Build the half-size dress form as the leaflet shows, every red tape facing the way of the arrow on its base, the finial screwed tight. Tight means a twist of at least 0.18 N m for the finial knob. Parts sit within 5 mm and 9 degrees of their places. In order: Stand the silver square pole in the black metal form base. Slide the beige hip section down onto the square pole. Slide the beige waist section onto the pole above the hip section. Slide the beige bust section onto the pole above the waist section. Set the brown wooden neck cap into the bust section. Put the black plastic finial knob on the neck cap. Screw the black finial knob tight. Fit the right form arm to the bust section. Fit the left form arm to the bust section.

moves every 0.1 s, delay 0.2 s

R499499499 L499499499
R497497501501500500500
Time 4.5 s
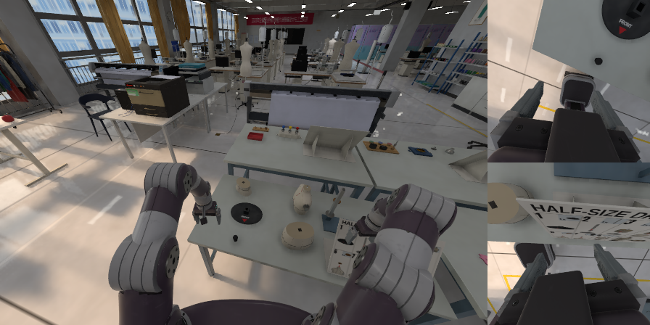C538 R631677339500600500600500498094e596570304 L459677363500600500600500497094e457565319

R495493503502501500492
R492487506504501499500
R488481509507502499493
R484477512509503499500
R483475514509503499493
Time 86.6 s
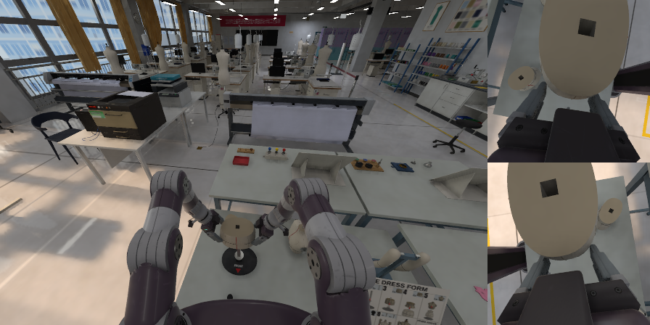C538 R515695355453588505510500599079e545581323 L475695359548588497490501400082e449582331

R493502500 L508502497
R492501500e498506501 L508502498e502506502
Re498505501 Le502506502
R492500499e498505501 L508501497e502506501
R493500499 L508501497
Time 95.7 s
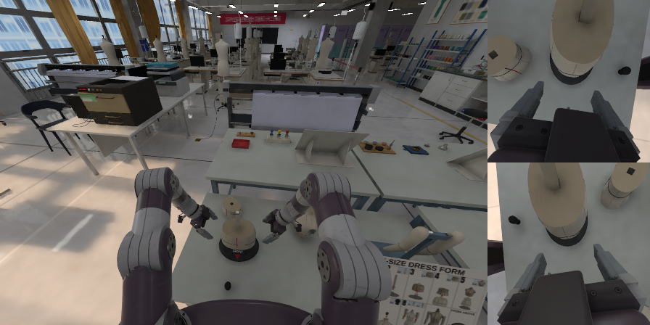C538 R528684354453588505510500599094e554572319 L464688361548588497491501400094e442577328

hold
hold
R500497499 L500498499
R500492499e500494500 L500492499e500493501
R500484499e500486501 L500484499e500485501
R500477499e500479500 L500477499e500479500
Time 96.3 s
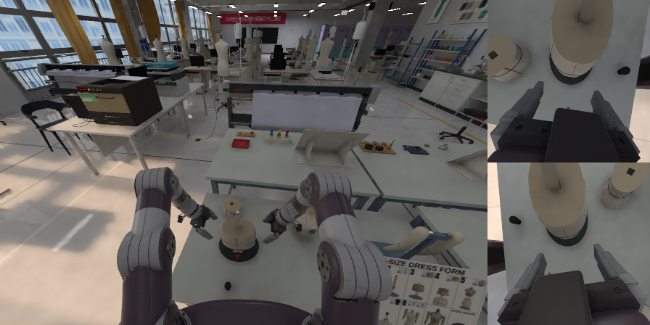C538 R528684354453588505510500599094e554572319 L464688360548587496491501400094e442577328

R500473499e500476499 L500473499e500476498
R500474499e500477499 L500474499e500477499
R500479499e500480501 L501478499e500480501
R500479499e500481501 L501479500e500480501
R500477499e501479501 L500477500e500479500
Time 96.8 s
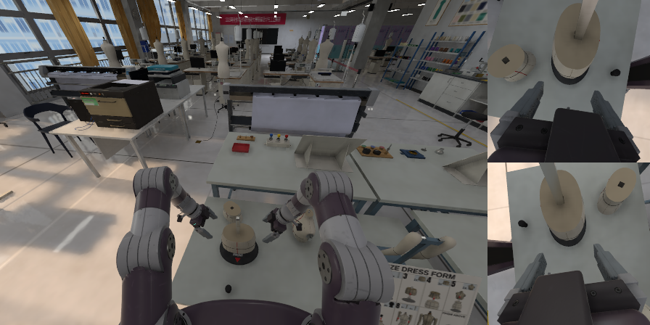C538 R528683354453588505510500600094e554572318 L464686360548587496491501400094e442577328

R501480499e501481501 L500479499e500481500
R501482499e501483501 L500481499e500483501
R500485499e500486503 L500486499e500486503
L500493499
hold
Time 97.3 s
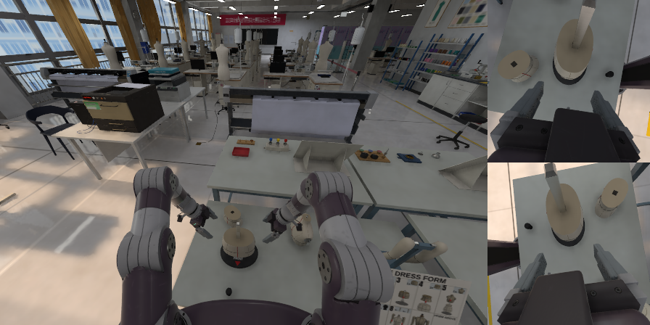C538 R528683354453588505510500599094e554572318 L464687361548587496491501400094e442577328

hold
hold
hold
hold
B507499498
B520496493
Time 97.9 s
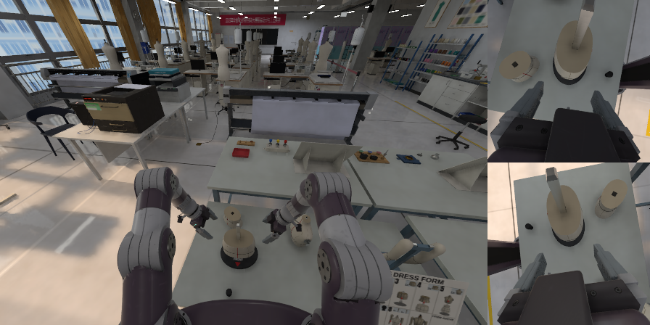C538 R528684354453588505510500600094e554572319 L464688360548587496491501400094e442577328

B533493489
B542491486
B545491485
B542492486
B534493489
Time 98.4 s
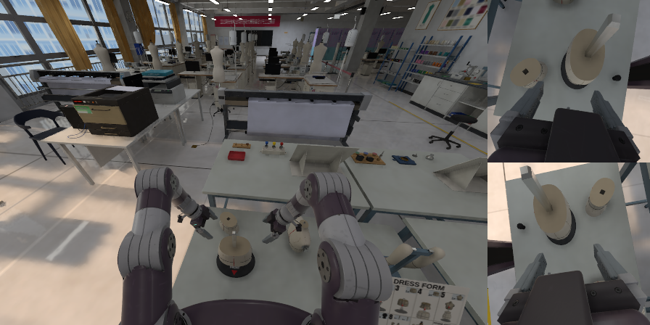C538 R528684355453588505510500599094e554572320 L464687361548587497491501400094e443577330

R499496493501500500500 B521496493
hold
R499497496
hold
hold
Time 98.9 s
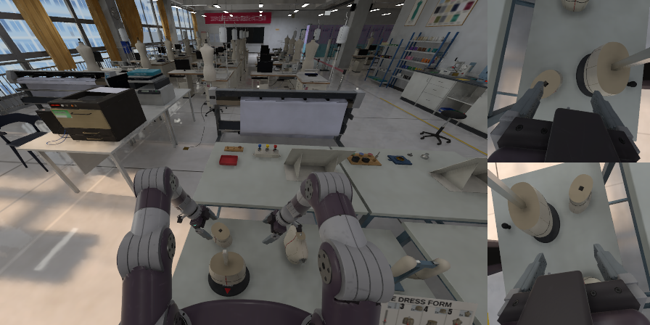C538 R527684352453588505510500600094e553571316 L463688359548588496491501400094e441576326

hold
hold
hold
L500498497501500500500
hold
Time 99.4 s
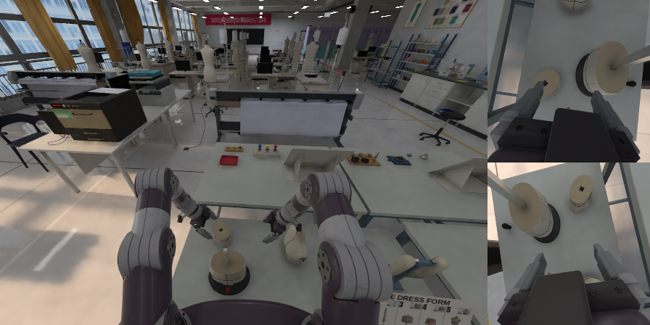C538 R528684354453588505510500600094e554572318 L464688360548587496491501400094e442577328

hold
hold
L502500503500498500500
L506500510502494500500
L509501518503489499500
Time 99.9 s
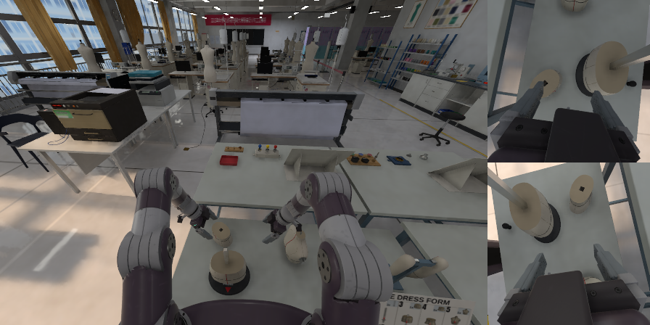C538 R528684354453588505510500600094e554572319 L464688360548587497491502400094e442577328

L511502526504484499500
L514502532504479499500
L514503538504475498500
L513504541504471498500
L510504541503467498500
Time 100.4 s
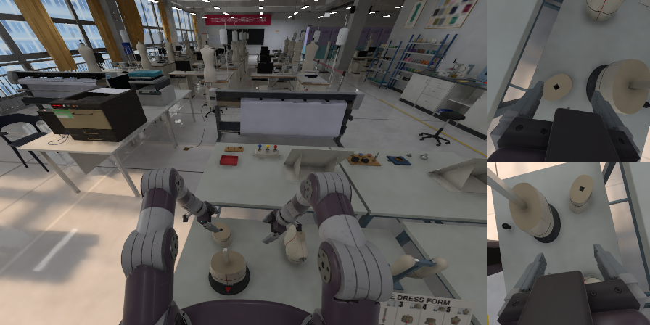C538 R528684354453588505510500599094e554572318 L469689372548587513515506401094e446579330

L507504539502464498500
L505506533500462497500
L503509526498460496500
L501512518496459496500
L497515510493458496500
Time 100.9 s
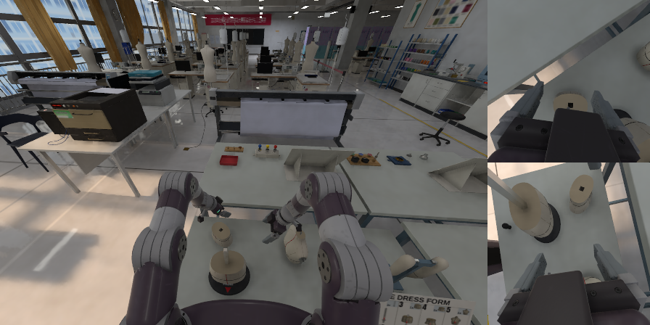C538 R528684354453588505510500599094e554572318 L474693394534584542571507430094e455585333

L492517502490458496500
L487518494488458496500
L483519486486458497500
L483518479483460496500
L489515475482464495500
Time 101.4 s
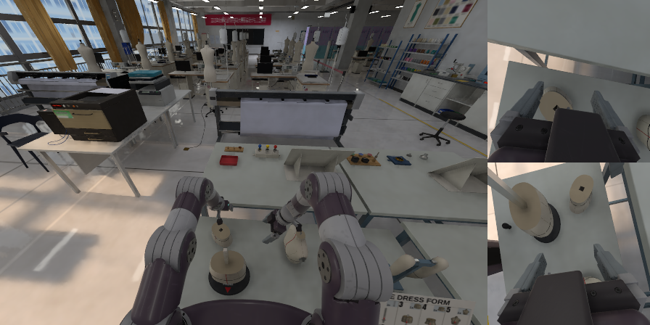C538 R527684354453588505510500599094e553572318 L471701398504590543600494501094e464591335

L495511474482468494500
L501507476484474493500
L504504480487481494500
L505502485490487495500
L504500491494492496500
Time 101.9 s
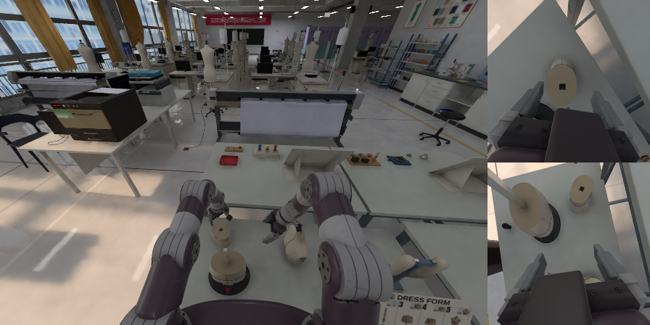C538 R528684354453588505510500599094e554572318 L466709386496599511577497564094e464597337

hold
L499499498499500500500
hold
L500499499
L500500499
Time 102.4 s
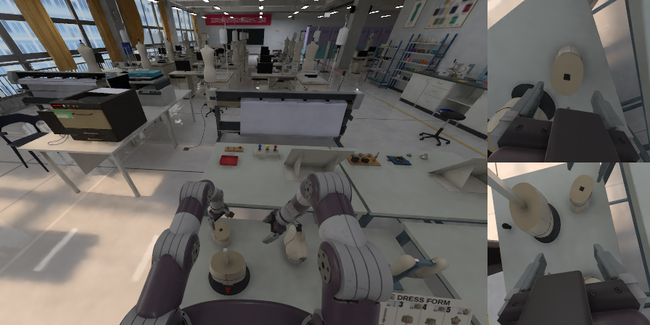C538 R528684354453588505510500600094e554572318 L468710382500600500568500574094e463599337

L500504499
L500508498
L499513498
L499515498
L499517498
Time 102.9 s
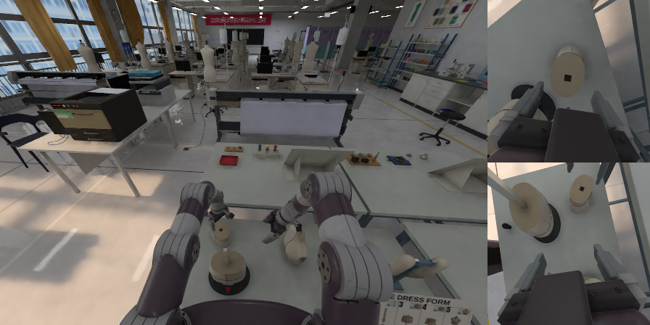C538 R528684354453588505510500600094e554572318 L468713382500600500568500573094e464601337

L500517499
L500517498
L499516498501499500500
L499514498
L499510498
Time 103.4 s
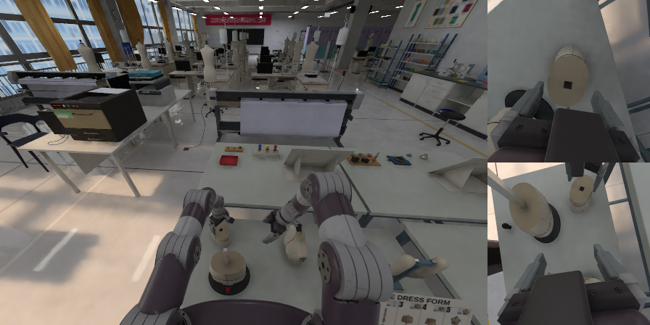C538 R528684354453588505510500599094e554572318 L468723382500600500568500574094e464610338

L500505499
hold
L500499499
hold
hold
L499500498
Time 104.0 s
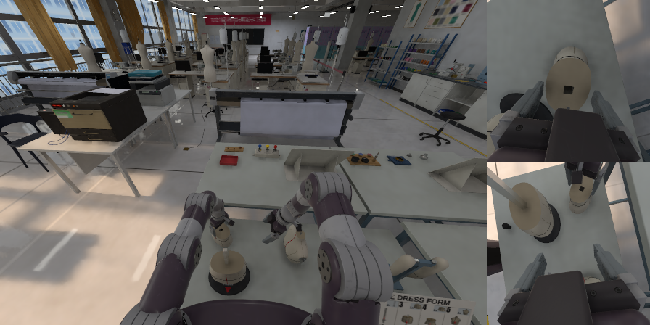C538 R528684354453588505510500600094e554572318 L467727381500600500567500574094e463614338

L498501498
L499502499
L500503499
L500504499
L500504499
L500503499
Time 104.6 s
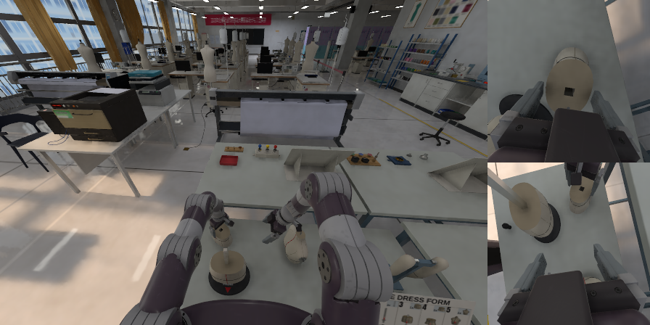C538 R528684354453588505510500600094e554572318 L467728381500600500567500574094e463616338

L500503499
L500504499
L500503499
L500501499
L500500499
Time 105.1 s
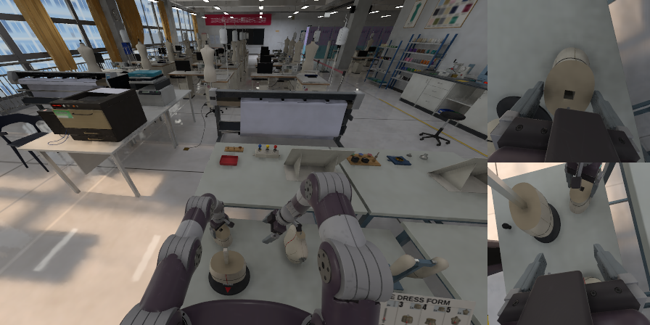C538 R528684354453588505510500600094e554572318 L467731381500600500567500574094e463618338

hold
hold
L499499499500500499493
hold
L500499499500500500500
L500499499500500500493
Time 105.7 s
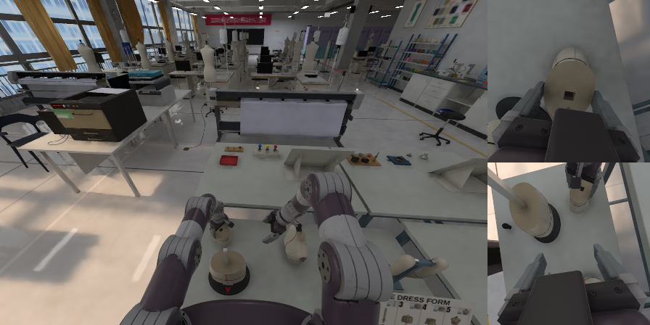C538 R528684354453588505510500600094e554572318 L467732381501600500567499574088e463619338

hold
L500499499500500500493
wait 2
L500496499
L500491498
L500486498
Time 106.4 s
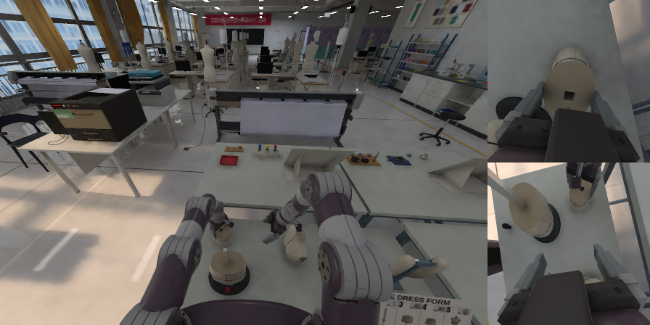C538 R528684354453588505510500600094e554572318 L467732381501600500567500574087e463619338

L500481498
L500476498
L500471497
L500469496500498500500
L501468495500496500500
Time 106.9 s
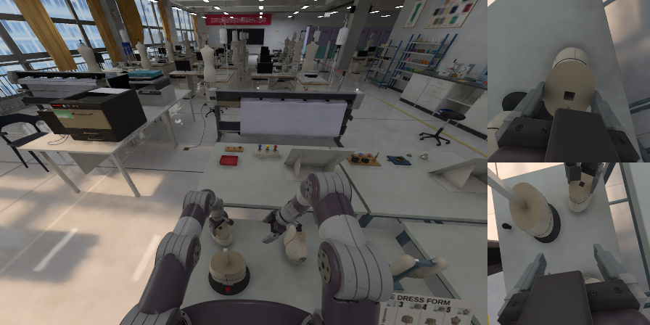C538 R528684354453588505510500600094e554572318 L467723381501600501567499574087e463610338

L502470492499495501500
L502470491499495501500
L502469492499495500500
L503469491499495500500
L503470491500495500500
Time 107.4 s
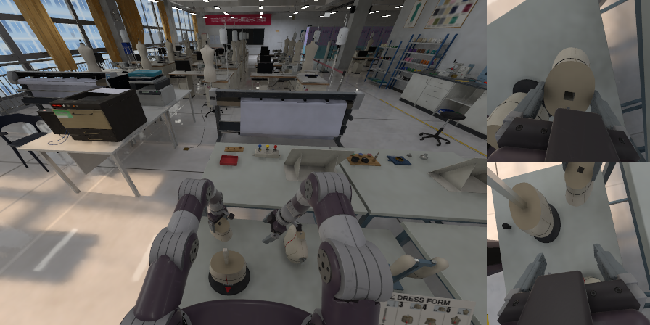C538 R528684354453588505510500600094e554572318 L468707378500600501562500579087e464593336

L503470491500494500500
L503471490499493500500
L503471489499493500500
L503471488500493500500
L503470488500493500500
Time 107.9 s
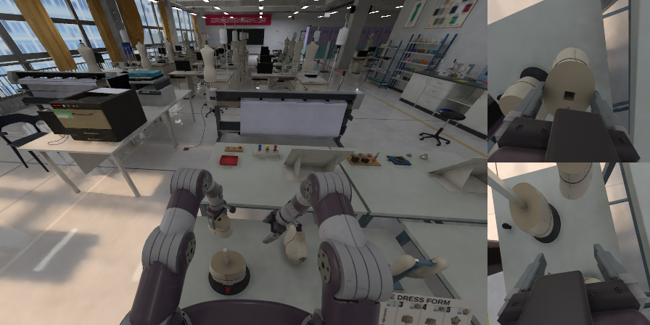C538 R528684354453588505510500600094e554572318 L469691373500600500553500585087e464578330

L503470487499493500500
L503471487499494500500
L504470487500493500500
L504471487500492500500
L504469486499492500500
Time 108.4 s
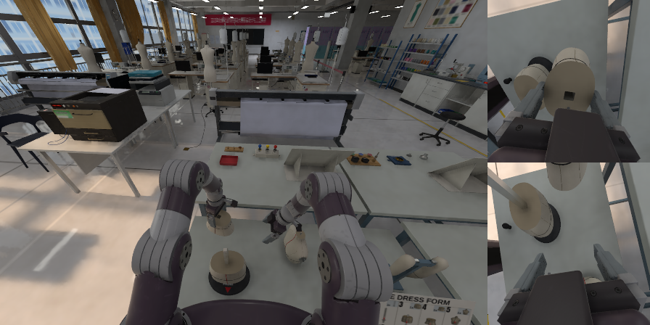C538 R528684354453588505510500600094e554572318 L471675367500600500541500591087e465564322

L504468486499493500500
L504470485500493500500
L505473484500492500500
L505479482499492500500
L505486479499492500500
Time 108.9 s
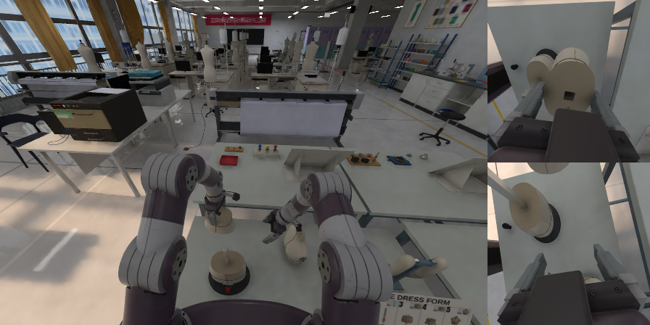C538 R528684354453588505510500600094e554572318 L473659360500600501528499596087e465552310

L507490475500492500500
L509493471500493500500
L509495469500494500500
L508497468499494499500
L508499470499495499500
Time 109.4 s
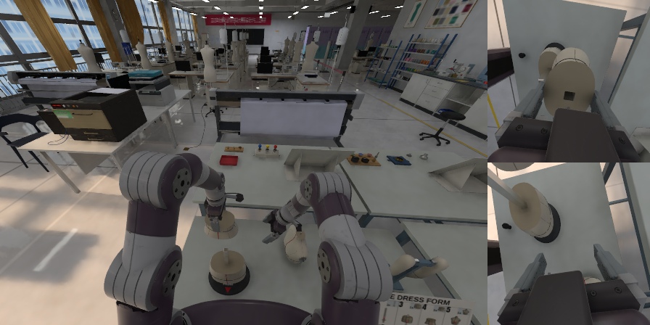C538 R528684354453588505510500600094e554572319 L477651347500600501513499599087e466544299

L508501472499497500500
L507503477499498500500
L505503481500498500500
L503502485500498500500
L502501490
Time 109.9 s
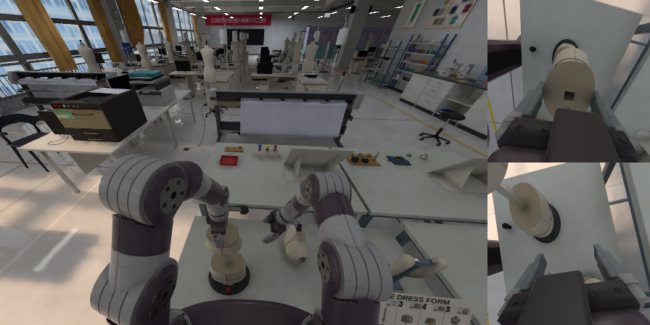C538 R528684354453588505510500600094e554572319 L481652332500600500505500600087e467540291

L501501495
hold
hold
hold
hold
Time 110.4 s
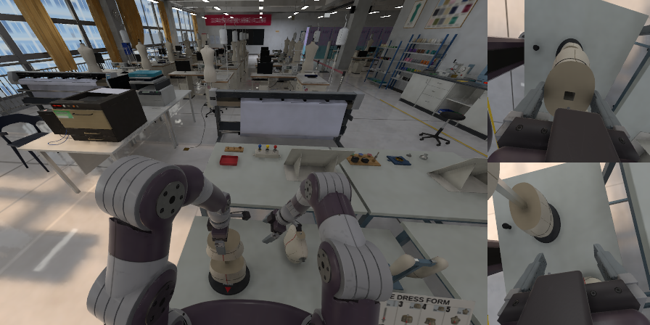C538 R528684354453588505510500600094e553572319 L483653328500600500503500600087e468540289

L500501498
L501503498
L501504499
L500504500
L500504499
L500505499
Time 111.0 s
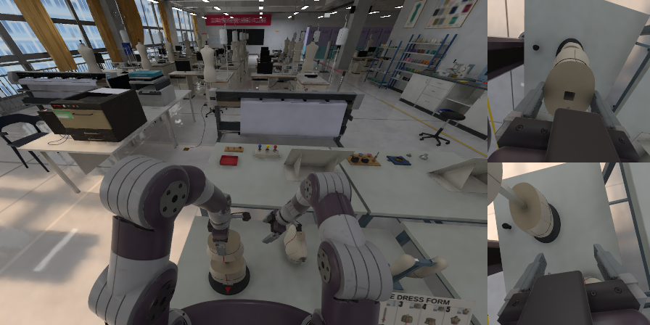C538 R528684354453588505510500600094e553572319 L483654328500600500503500600087e468540290

L500505499
L499504499
L499504498
L500505498
L500505499
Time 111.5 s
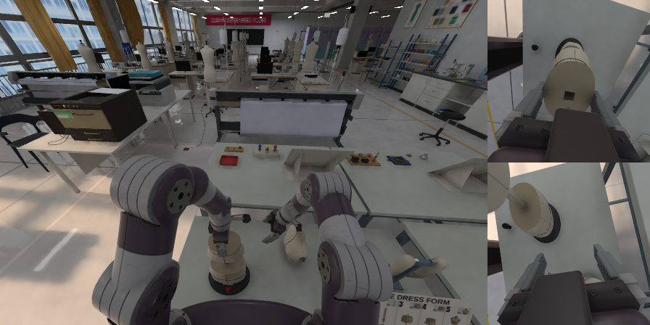C538 R528684354453588505510500600094e553572319 L483657328500600500503500600087e469542292

L499504499
L499504499
L500505498
L500505499
L500504499
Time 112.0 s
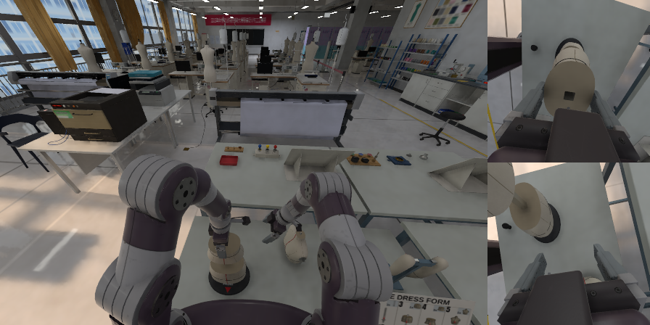C538 R528684354453588505510500600094e553572319 L483661328500600500503500600087e470543295

L500502499
hold
hold
L499502499
L499505499
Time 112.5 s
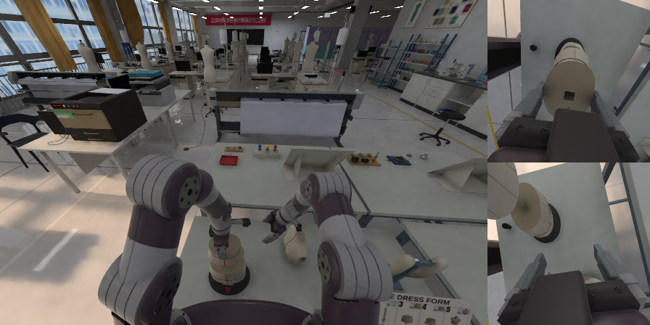C538 R528684354453588505510500600094e553572319 L483663328500600500503500600087e471544296

L500509499
L500513499
L500516499
L501517499
L501517499
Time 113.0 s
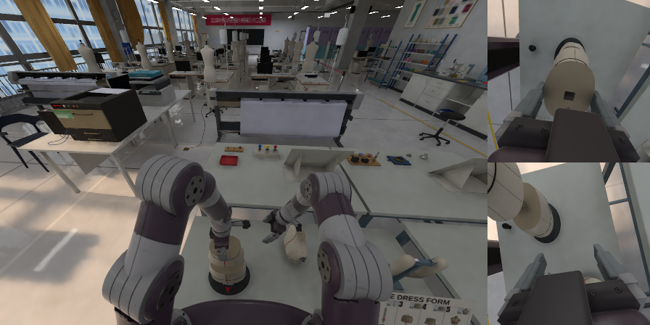C538 R528684354453588505510500599094e553572319 L483667328500600500503500600087e472547300

L499517499
L499517499
L499517499
L499517498
L500515499
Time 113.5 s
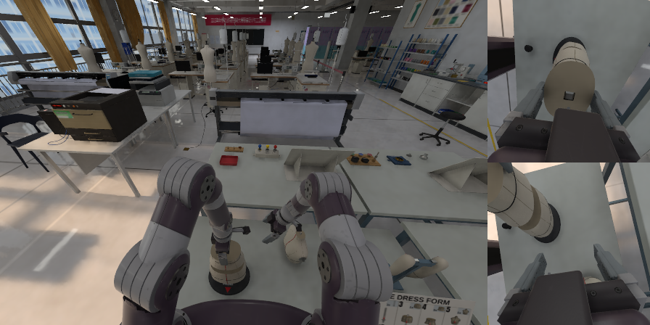C538 R528684354453588505510500599094e553572319 L483677328500600500503500600087e475554307

L500510499
L499506498
hold
L500500499
hold
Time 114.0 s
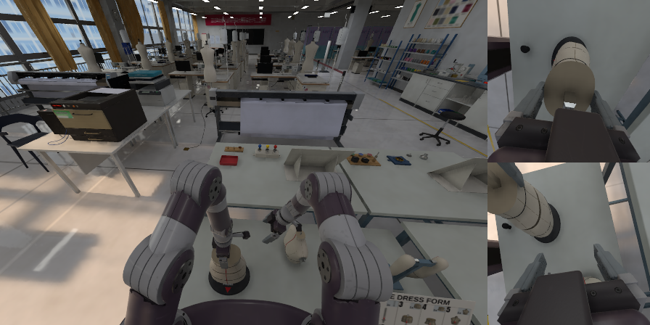C538 R527684354453588505510500599094e553572319 L483685328500600500503500600087e477560312

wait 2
L500501499
L500504499
L500505499
L500504499
L499504499
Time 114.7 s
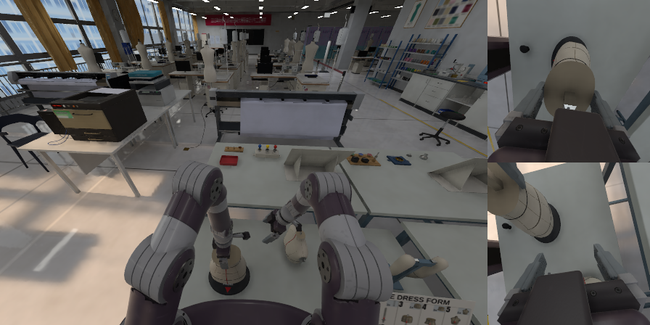C538 R528684354453588505510500600094e553572319 L483686328500600500503500600087e477561313

L499505499
L500499499
hold
hold
hold
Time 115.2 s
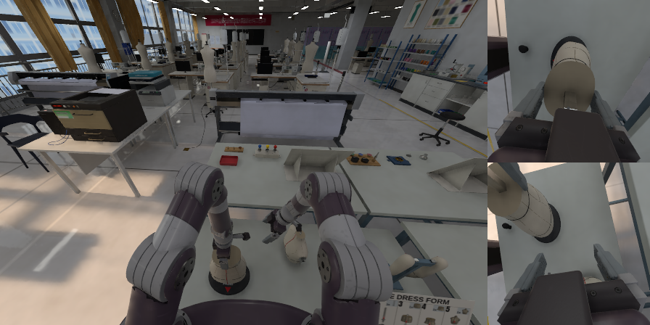C538 R527684355453588505510500600094e553572319 L483687328500600500503500600087e478562315

hold
hold
L499499499500500500514
hold
hold
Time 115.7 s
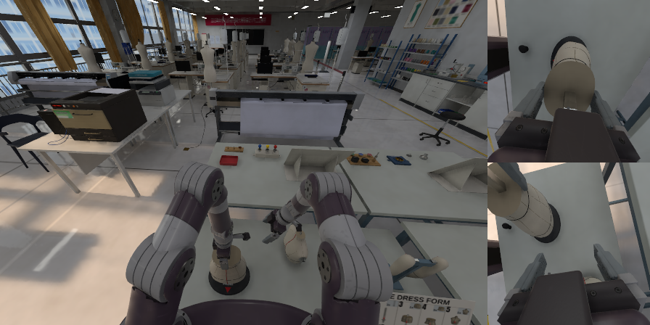C538 R527684354453588505510500600094e553572319 L483687328500600500503500600087e478562314

hold
hold
hold
L501494499
L501488499
L500484499
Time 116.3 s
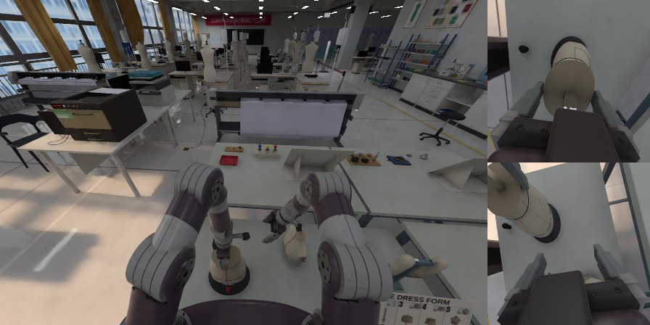C538 R527684354453588505510500600094e553572319 L483687328500600500503500600094e478562314

L497482499
L484482500
L470484501
L460489499
L457492499500501500500
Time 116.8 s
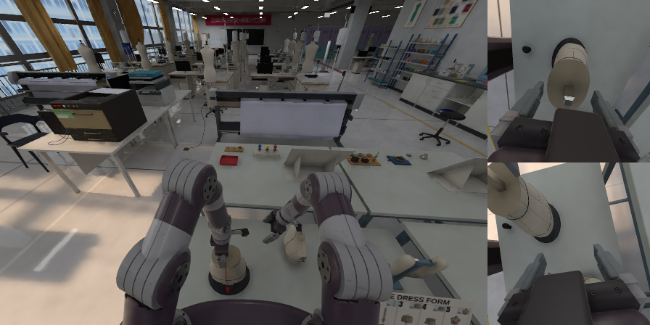C538 R527684354453588505510500600094e553572319 L480679328500600500503500600094e473555309

L465495497500506500500
L473496495500511501495
L476497494500514501500
L477497495500514501497
L477497495500514501500
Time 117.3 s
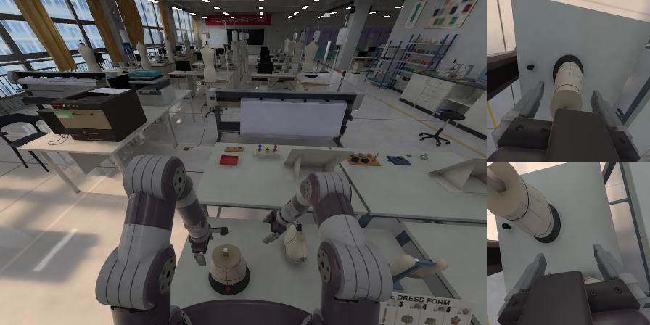C538 R528684354453588505510500600094e554572319 L461675327501600500512500599089e460551307

L477498495500515501500
L478498495500514501500
L479498495500514501495
L479498495500515500500
L480498496500515500500
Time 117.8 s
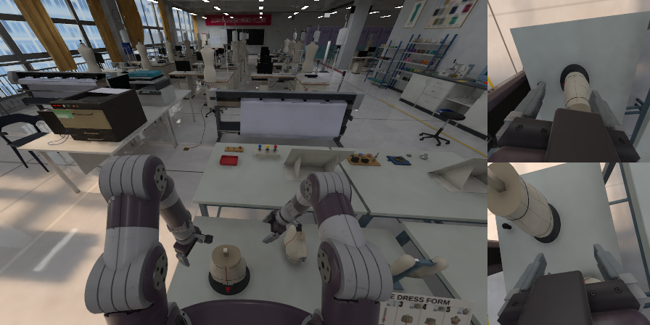C538 R528684354453588505510500600094e554572319 L449674325500600500538499592086e451549305

L481498496500514501500
L481498495500514501495
L482498495500514501500
L483498495500514501500
L484498495500514500500
